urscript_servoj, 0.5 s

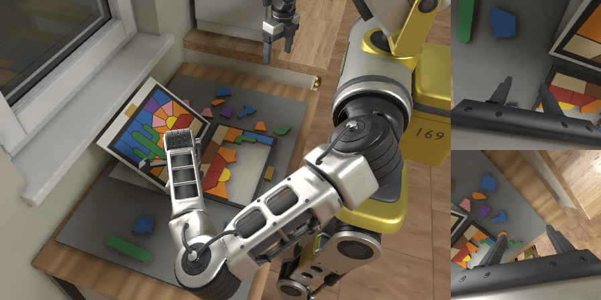R joints 63 87 -67 132 -93 88 -105, 300 -329 201, 0 0 -100, -50 -87 0, 81. L joints 55 48 -75 110 -115 87 64, 390 190 78, 0 0 -100, 8 -100 0, 56. Torso joints 474. Base. Camera 132 637 839, 22 -63 -75, -94 -33 0
servoj([1.0986, 1.5237, -1.1623, 2.3101, -1.6247, 1.5378, -1.8339]) # right
rq_move(67) # right
servoj([0.9669, 0.8341, -1.3118, 1.9181, -2.0107, 1.5114, 1.1239]) # left
rq_move(126) # left
set_torso([0.474])
set_base([0.000, 0.000, 0.0000])

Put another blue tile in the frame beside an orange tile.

servoj([1.0046, 0.8240, -1.2683, 1.5768, -1.9532, 1.4476, 0.8950]) # left
rq_move(107) # left
